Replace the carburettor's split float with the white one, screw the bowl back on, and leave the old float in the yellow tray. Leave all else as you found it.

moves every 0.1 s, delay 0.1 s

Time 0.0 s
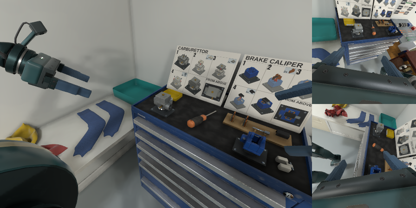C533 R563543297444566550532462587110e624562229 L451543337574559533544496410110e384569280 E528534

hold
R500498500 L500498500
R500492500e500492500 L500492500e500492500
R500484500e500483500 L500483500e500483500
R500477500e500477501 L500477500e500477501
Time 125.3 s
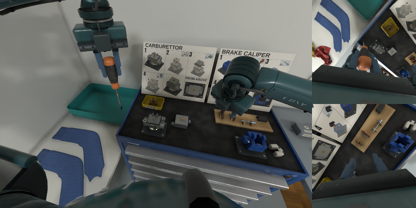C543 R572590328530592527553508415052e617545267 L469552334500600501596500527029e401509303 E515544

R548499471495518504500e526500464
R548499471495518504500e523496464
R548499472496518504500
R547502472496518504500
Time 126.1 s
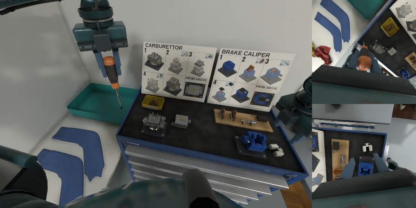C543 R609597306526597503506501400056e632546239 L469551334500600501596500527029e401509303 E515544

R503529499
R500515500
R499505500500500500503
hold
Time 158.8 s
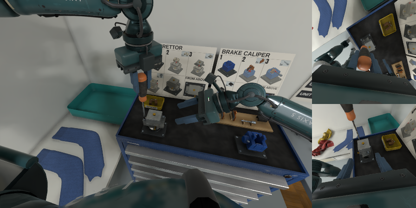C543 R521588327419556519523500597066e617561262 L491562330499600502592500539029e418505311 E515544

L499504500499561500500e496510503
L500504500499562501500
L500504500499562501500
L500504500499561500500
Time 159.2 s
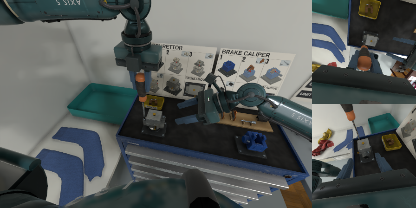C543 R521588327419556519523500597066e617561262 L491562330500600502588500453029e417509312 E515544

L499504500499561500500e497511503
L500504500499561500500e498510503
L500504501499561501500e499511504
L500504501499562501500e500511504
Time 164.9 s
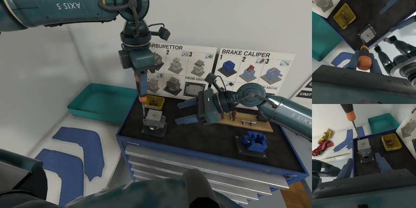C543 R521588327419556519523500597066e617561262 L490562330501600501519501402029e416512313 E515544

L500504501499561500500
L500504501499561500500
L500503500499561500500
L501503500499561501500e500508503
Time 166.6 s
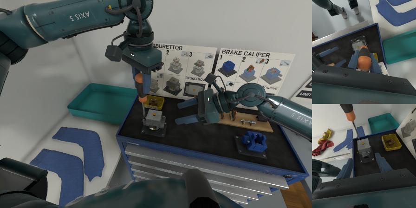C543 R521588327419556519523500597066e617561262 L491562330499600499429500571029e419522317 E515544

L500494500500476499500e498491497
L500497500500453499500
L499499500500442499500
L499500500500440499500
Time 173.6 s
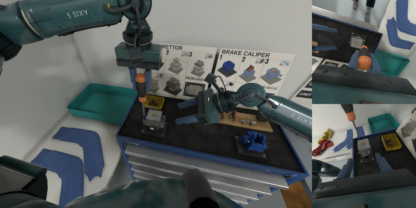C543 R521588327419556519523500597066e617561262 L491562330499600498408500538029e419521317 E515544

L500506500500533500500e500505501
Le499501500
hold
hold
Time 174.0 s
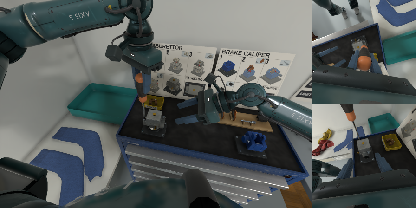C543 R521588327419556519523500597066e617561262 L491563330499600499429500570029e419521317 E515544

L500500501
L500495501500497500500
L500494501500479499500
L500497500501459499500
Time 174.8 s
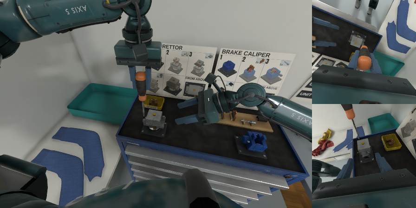C543 R521588326419556519523500597066e617561262 L490561330500600498401500488029e418518316 E515544

L500500500501448499500e497492496
L500500499500448499500
L499499499500447499500
L499499500500447500500
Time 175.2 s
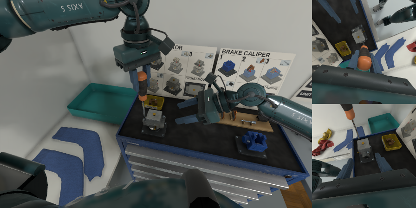C543 R521588326419556519523500597066e617561262 L490561330502600499438500422029e417515314 E515544

L499500500500447500500e499490496
L500500500501447500500
L500500499501447499500
L500500499501447499500
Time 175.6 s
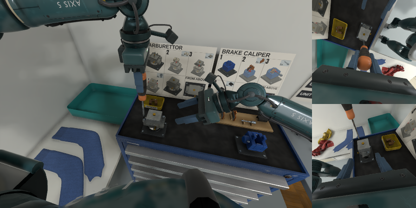C543 R521588327419556519523500597066e617561262 L490561330502600500512500401029e416511313 E515544

L500501500500448499500e501492497
L500502500500451500500
L500502500500469500500
L500501500500489500500
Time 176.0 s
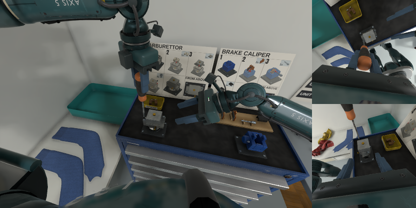C543 R521588327419556519523500597066e617561262 L490562330501600501570500428029e416509312 E515544

hold
hold
L500504499500501500500
L500508499500506500500
L500506500500523501500
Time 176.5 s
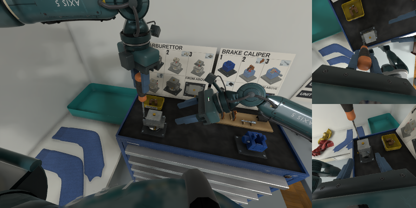C543 R521588327419556519523500597066e617561262 L490562330502600501570500428029e416509312 E515544

L500506501499540501500e500507503
L499506501499549501500e499508503
L499506501499552501500e499509503
L499506501499553501500e500511504
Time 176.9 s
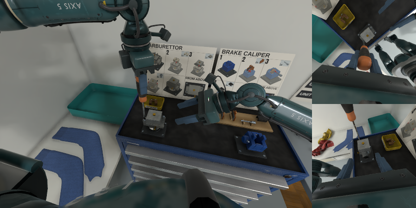C543 R521589327419556519523500597066e617561262 L490563330502600501518500402029e416512313 E515544

L500506501499554501500e500510504
L500506501499554501500e500510504
L500506501499554501500e500508503
L500506501499553501500
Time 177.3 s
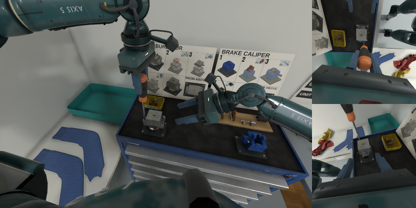C543 R521589327419556519523500597066e617561262 L490563330501600499444500417029e417515315 E515544

L500506501499553501500
L500506501499553500500
L500506501499554500500
L500506501499554501500e501508503
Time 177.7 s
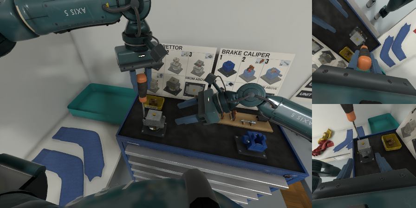C543 R521588327419556519523500597066e617561262 L490563330500600498402500481029e418518316 E515544

L500506500500554501500e502505502
L500506500500554501500e501506502
L500506501499550501500e501506502
L500506501499532500500e501506502
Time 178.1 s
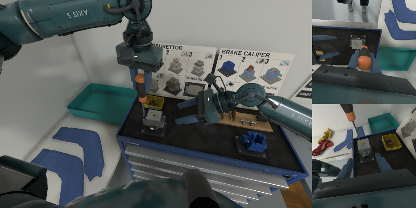C543 R521588327419556519523500597066e617561262 L491563330499600499417500556029e419520317 E515544

hold
L500506500500503500500
hold
L500506501500502500500
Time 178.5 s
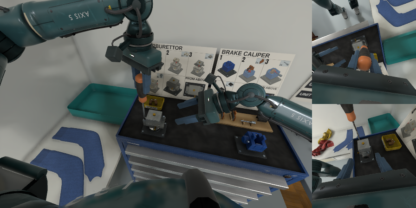C543 R521589327419556519523500597066e617561262 L491563330499600499429500570029e419521317 E515544

L500506501500508500500
L500506501500514500500
L500506501500516500500
L500506501500516500500
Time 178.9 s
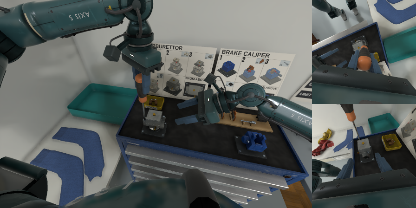C543 R521589327419556519523500597066e617561262 L491563330499600499438500578029e419521317 E515544

L500506501500511500500
hold
hold
L500500501
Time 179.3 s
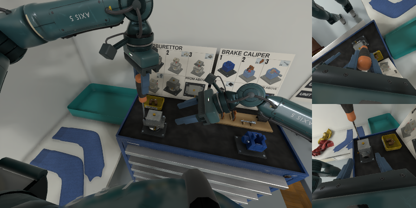C543 R521589327419556519523500597066e617561262 L491563330498600499447500585029e419522318 E515544

L500495501500498500500
L500494501500479500500
L500495500501459500500e499490497
L500499499501450499500
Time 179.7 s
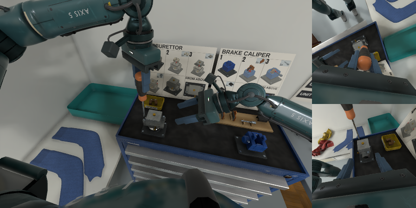C543 R521588327419556519523500597066e617561262 L491561330499600499424500565029e419519317 E515544

L499500500501448499500
L499500501500447499500
L500500500500447499500
L500501500500447499500e498493497
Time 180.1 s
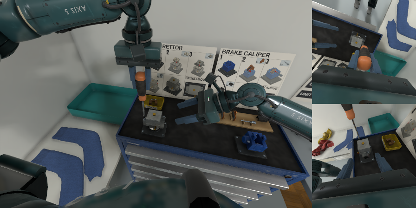C543 R521588326419556519523500597066e617561262 L490561330500600498400500492029e418517316 E515544

L500503500500451500500
L499502500500470500500
L500501500500489500500
hold
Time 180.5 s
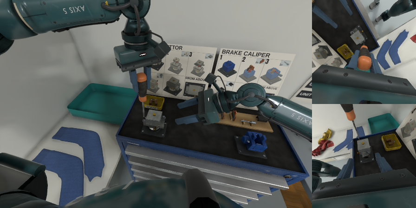C543 R521589327419556519523500597066e617561262 L490562330501600498414500448029e417516315 E515544

hold
L500504499500502500500
L500507499500505500500
L500507500500515500500
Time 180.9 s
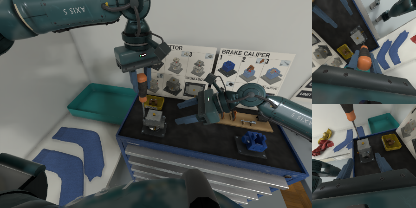C543 R521589327419556519523500597066e617561262 L490562330501600499413500451029e417516315 E515544

L500507501500526500500
L500507501499533500500e499505501
L500500501500495500500e500500500
Le500499500
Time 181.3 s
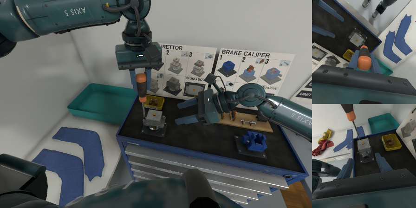C543 R521589327419556519523500597066e617561262 L490562330500600498405500470029e417517316 E515544

hold
hold
hold
L500496501
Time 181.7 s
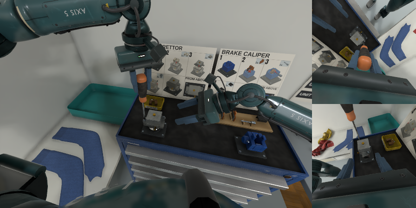C543 R521589327419556519523500597066e617561262 L490563330501600498408500462029e417517316 E515544

L500492500500496500500
L500490500500477500500
L500491499501457499500
L500490500501447499500e498487494
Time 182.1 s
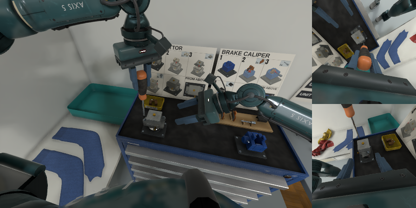C543 R521589326419556519523500597066e617561262 L490559330501600499425500434029e417515315 E515544

L500488500500445499500e500485494
L503485500500444499500e503484495
L507485500501444499500e507483496
L514490501501445500500e513484498
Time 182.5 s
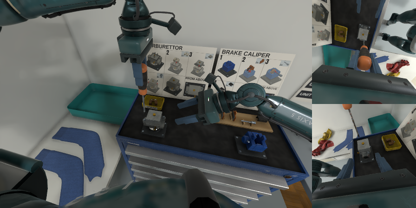C543 R521589326419556519523500597066e617561262 L492553330502600500498500400029e418508312 E515544

L519496502500445499500e518485500
L521499504500444499500e520486500
L521500503501444499500e521486500
L521500503501445499500e522486499
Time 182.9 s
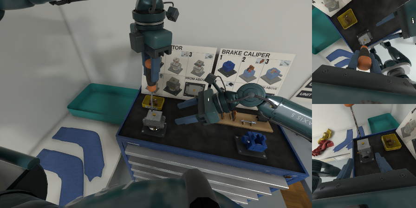C543 R521589326419556519523500597066e617561262 L501552331501600501572500431029e427502312 E515544

L521500503501445499500e523486498
L519503503501444499500e522488497
L515506502501444499500e519489497
L508510501500445499500e513490496
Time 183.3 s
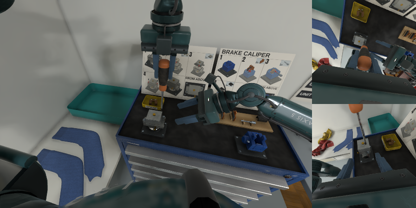C543 R521589326419556519523500597066e617561262 L509553332500600502600500506029e436496311 E515544

L503512500500445499500
L500511500501445499500
L500508500501448499500
L500505500500467500500
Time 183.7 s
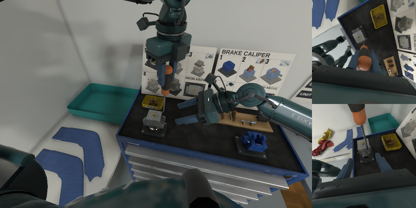C543 R521589326419556519523500597066e617561262 L510558332499600502565499576029e439492309 E515544

L500501500500488500500
L500500501500498500500
hold
hold
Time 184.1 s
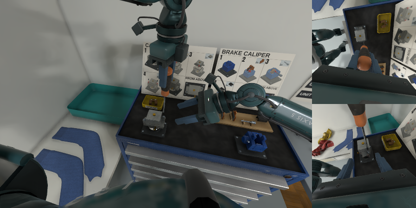C543 R521589326419556519523500597066e617561262 L510559333499600501557500582029e440492309 E515544

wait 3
L501503499
L503507499
L502509499
L501509499499504500500
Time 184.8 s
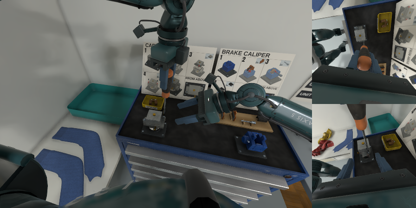C543 R521589326419556519523500597066e617561262 L511561332499600501557500582029e440493310 E515544

L500506500499524500500
L500504499499547500500
L500504500499558500500
L500503500498560500500e493514508
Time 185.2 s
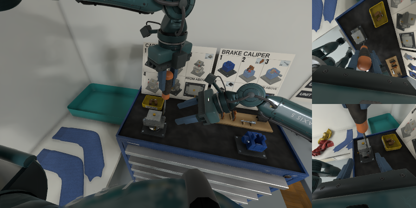C543 R521589327419556519523500597066e617561262 L510562332499600502592500539029e439497312 E515544

L500503500498560500500
L501503500499561500500
L501503500499561500500
L501503500498561500500e495514506
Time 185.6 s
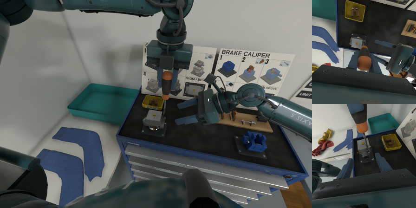C543 R521589327419556519523500597066e617561262 L510562332500600502588501453029e437503315 E515544

L500503500498560500500
L500503500499560499500
L501503500499561499500
L501503500498561500500e499512505
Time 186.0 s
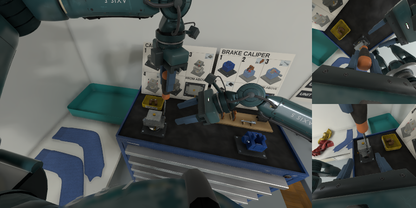C543 R521589327419556519523500597066e617561262 L510562332501600501519501402029e436508318 E515544

L502503500498561500500
L502503500499561500500
L501503500499561500500
L501503500498560500500e500509503
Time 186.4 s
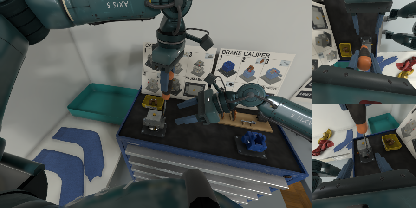C543 R521589327419556519523500597066e617561262 L510562333500600500435500424029e437513320 E515544

L501503501498560500500
L502503500499561500500
L502503500499561500500
L502503500499561500500
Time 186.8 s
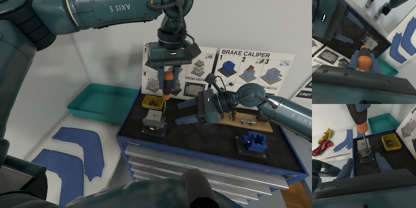C543 R521589327419556519523500597066e617561262 L510562333498600499400498502029e438516321 E515544

L501503500499560499500e500507502
L501503500499556499500
L502503500499536499500
hold
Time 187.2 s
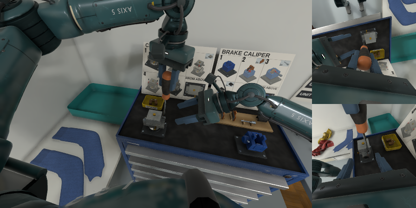C543 R521589327419556519523500597066e617561262 L510562333498600499428499569029e439518321 E515544

hold
hold
L501498500
L500495500500497498500
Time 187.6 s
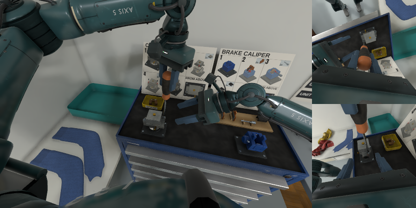C543 R521589327419556519523500597066e617561262 L510562332497600499429499570029e439518321 E515544

L500494500500476498500
L500497500500453498500
L499499501500442499500
L499500501500441499500e497490497
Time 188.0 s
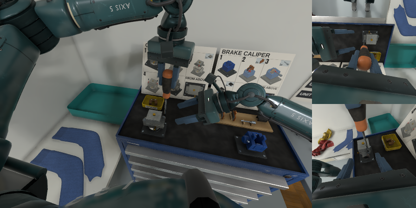C543 R521588327419556519523500597066e617561262 L510561333500600498402500521029e437517321 E515544

L499500500500440499500
L499499499501440500500
L500500499501440500500
L500500500500440499500e498490496
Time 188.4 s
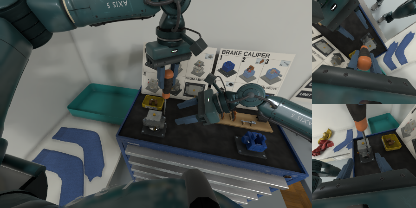C543 R521589327419556519523500597066e617561262 L510561332501600499422500437029e436513319 E515544

L499500500500440499500
L499499500501440499500
L500500500501441499500
L500500500500440499500e500487494
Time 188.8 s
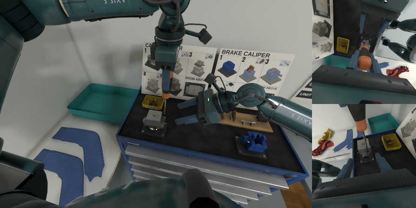C543 R521589326419556519523500597066e617561262 L510561332502600500500500400029e435509318 E515544

L499500499500440499500
L500499499501441500500
L500500499501440500500
L500500500501440499500
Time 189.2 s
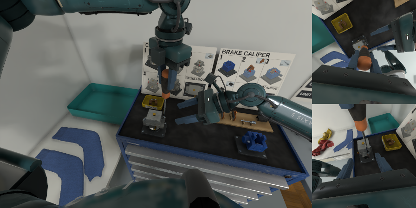C543 R521588326419556519523500597066e617561262 L510560332501600501578500437029e436503315 E515544

L500500500500440499500e503485493
L500499500500440499500
L500499500501440500500
L500501500501440500500
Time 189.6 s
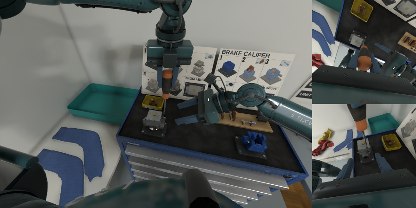C543 R521589327419556519523500597066e617561262 L510561332500600502598500521029e438497312 E515544

L500501500500440499500
L500502500500444499500e506487491
L500504500500465500500
L500506500500491500500
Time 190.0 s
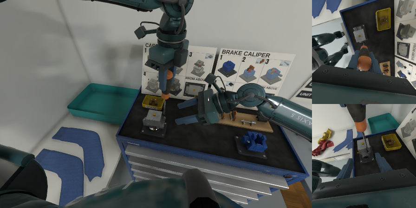C543 R521589327419556519523500597066e617561262 L510561332499600501558500582029e440492309 E515544

L500505499500523500500
L500505499499548501500
L500504500498559501500
L500504500498560501500
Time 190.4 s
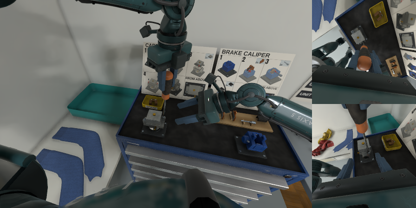C543 R521589327419556519523500597066e617561262 L510562332499600502592500539029e439496312 E515544

L499504500498561500500e493514508
L499504500498561500500
L500504500498561500500
L500504500499561501500
